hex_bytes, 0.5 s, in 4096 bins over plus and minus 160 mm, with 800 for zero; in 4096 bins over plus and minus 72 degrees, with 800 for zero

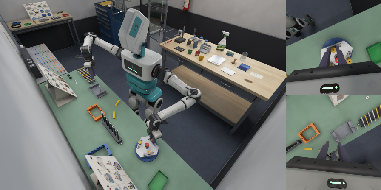R -443 824 1055, 0 100 0, 2 0 100, 37. L 72 1004 532, 0 100 0, 44 0 -90, 24. Base. Camera 1935, 0 71 70, 100 0 0

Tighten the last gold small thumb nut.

800800800800800800B65800800800801803E92FFF800800800
